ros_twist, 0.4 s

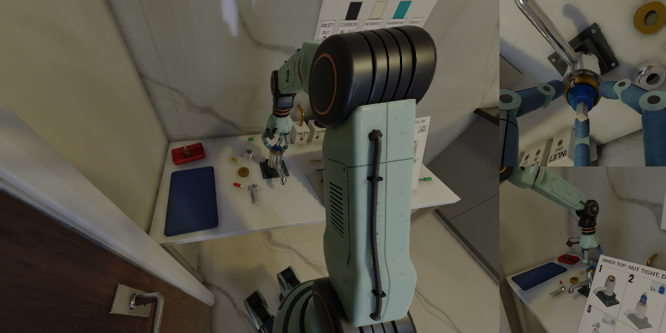R 454 -212 150, 0 -3 -100, 100 5 0, 44, tips 0 -30 146, 24 15 146, -27 15 147. Base. Camera 44 169 632, 57 -35 -74, -52 -85 0

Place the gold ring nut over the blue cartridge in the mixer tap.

twist: {linear: {x: 0.001, y: 0.004, z: 0.054}, angular: {x: -0.01, y: -0.01, z: 0.03}}
gripper: {position: 0.046}
thumb: {thumb_x: 0.000, thumb_y: 0.002, thumb_z: 0.001}
index: {index_x: 0.000, index_y: 0.000, index_z: 0.000}
middle: {middle_x: 0.000, middle_y: 0.000, middle_z: 0.000}
cmd_vel: {linear: {x: 0.000, y: 0.000}, angular: {z: 0.000}}
